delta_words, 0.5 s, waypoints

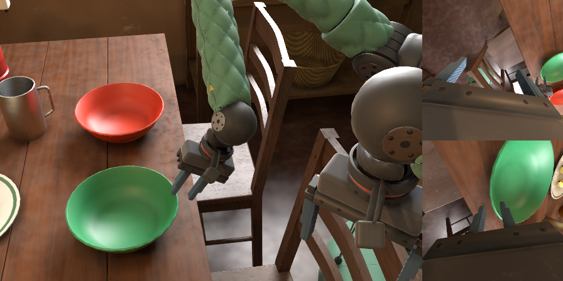R -50 739 691, -49 87 -5, -87 -49 -10, 32. L 177 463 334, 0 100 0, -81 0 58, 110. Camera 833, 1 65 76, 100 -1 0

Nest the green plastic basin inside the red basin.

R left 18 down 31 near 4 tipright 2 close 3 L right 0 tipaway 0
